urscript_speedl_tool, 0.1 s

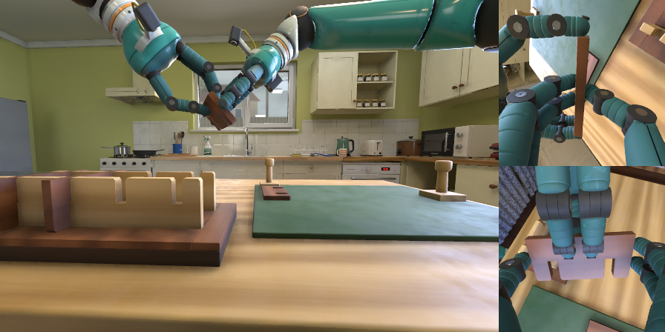R -55 -76 352, -66 71 -24, -34 -1 94, 110, tips 0 -65 146, 12 62 147, -12 62 147. L -74 -81 343, 67 70 25, -66 72 -24, 3, tips 0 9 145, 12 -11 146, -12 -11 146. Base. Head -21 4. Camera 110, 0 8 100, 100 0 0

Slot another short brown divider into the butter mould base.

speedl(in_tool([-0.034, 0.003, -0.126, -0.02, -0.11, 0.34]), a=5) # right
rq_move(19) # right
set_thumb([0.000, -0.019, 0.000]) # right
set_index([0.000, 0.020, -0.001]) # right
set_middle([0.000, 0.020, -0.001]) # right
speedl(in_tool([0.004, 0.005, -0.004, 0.00, 0.00, 0.00]), a=5) # left
rq_move(255) # left
set_thumb([0.000, 0.000, 0.000]) # left
set_index([0.000, 0.000, 0.000]) # left
set_middle([0.000, 0.000, 0.000]) # left
set_base([0.000, 0.000, 0.00])
set_head([0.00, 0.00])
